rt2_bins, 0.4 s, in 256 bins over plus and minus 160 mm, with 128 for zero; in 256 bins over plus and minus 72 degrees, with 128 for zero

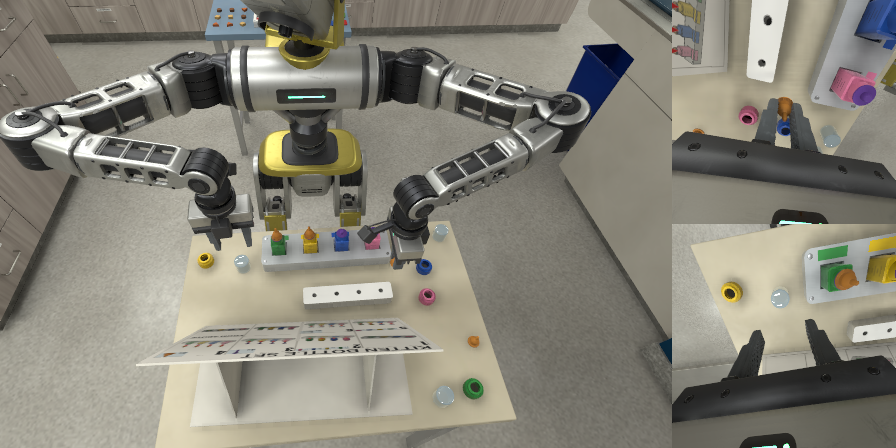R 317 -166 977, 0 1 -100, -10 100 1, 53. L 352 182 934, 0 0 -100, -100 -2 0, 16. Base. Camera 747 8 1614, -59 6 -81, 7 100 2

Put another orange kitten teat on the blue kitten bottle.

0 139 60 134 128 128 136 134 82 65 147 128 128 128 233 128 128 128
